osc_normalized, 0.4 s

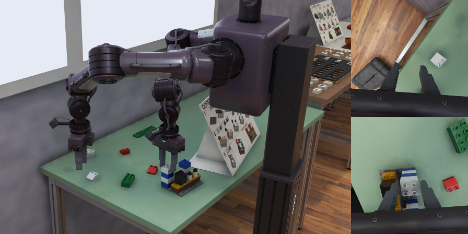R 265 112 87, 0 0 -100, 97 -26 0, 41. L 512 280 112, 0 0 -100, 31 -95 0, 38. Base. Camera -377 1435 917, 39 -83 -40, -90 -44 4

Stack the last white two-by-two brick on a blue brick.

[0.059, -0.076, 0.147, 0.000, 0.000, 0.000, 0.26, 0.151, -0.271, -0.072, 0.015, -0.051, 0.001, 0.32, 0.000, 0.000, 0.000]
